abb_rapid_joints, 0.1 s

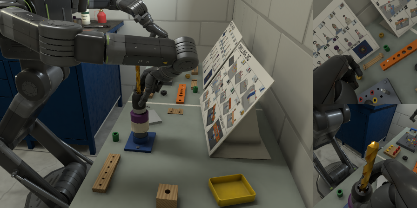R joints 85 37 -94 59 129 -105 -77, 437 -250 970, -44 -17 -88, -36 93 0, 38, tips 15 20 124, 24 72 126, 7 73 125, -10 40 61, -20 40 55. L joints 76 71 -81 126 50 -68 62, 432 273 971, 0 -1 -100, -100 0 0, 33, tips 15 -14 108, 16 -80 109, 6 -44 74, -10 -41 66, -22 -40 60. Torso joints 329. Base. Camera 595 -978 1334, -13 88 -46, 99 14 -1
T_ROB_R: MoveAbsJ [85.4,37.2,-94.0,59.2,129.1,-104.6,-77.1], vmax, fine, tool0;
T_ROB_R: g_MoveTo 37.8;
T_ROB_R: Set_thumb [14.8,19.8,124.3];
T_ROB_R: Set_index [24.1,72.4,125.7];
T_ROB_R: Set_middle [6.7,72.8,125.4];
T_ROB_R: Set_ring [-9.5,39.9,61.1];
T_ROB_R: Set_little [-20.5,39.6,54.9];
T_ROB_L: MoveAbsJ [75.6,70.8,-81.3,126.3,50.5,-68.2,62.1], vmax, fine, tool0;
T_ROB_L: g_MoveTo 32.5;
T_ROB_L: Set_thumb [15.2,-14.1,107.8];
T_ROB_L: Set_index [16.1,-79.8,108.8];
T_ROB_L: Set_middle [6.3,-43.6,74.3];
T_ROB_L: Set_ring [-9.9,-40.7,65.6];
T_ROB_L: Set_little [-21.6,-39.5,59.7];
Set_torso [328.8];
Set_base [0.0,0.0,0.0];

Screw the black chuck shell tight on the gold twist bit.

T_ROB_R: MoveAbsJ [84.3,42.9,-92.1,63.9,131.3,-96.8,-67.1], vmax, fine, tool0;
T_ROB_R: g_MoveTo 22.9;
T_ROB_R: Set_thumb [16.0,30.7,122.3];
T_ROB_R: Set_index [23.2,66.0,124.5];
T_ROB_R: Set_middle [6.1,67.4,123.8];
T_ROB_R: Set_ring [-9.6,39.9,59.5];
T_ROB_R: Set_little [-20.2,39.6,53.7];
T_ROB_L: MoveAbsJ [75.6,70.8,-81.3,126.4,50.5,-68.3,62.1], vmax, fine, tool0;
T_ROB_L: g_MoveTo 32.8;
T_ROB_L: Set_thumb [15.2,-14.0,107.8];
T_ROB_L: Set_index [16.1,-79.9,108.8];
T_ROB_L: Set_middle [6.3,-44.1,74.6];
T_ROB_L: Set_ring [-9.9,-40.7,65.0];
T_ROB_L: Set_little [-21.5,-39.5,59.8];
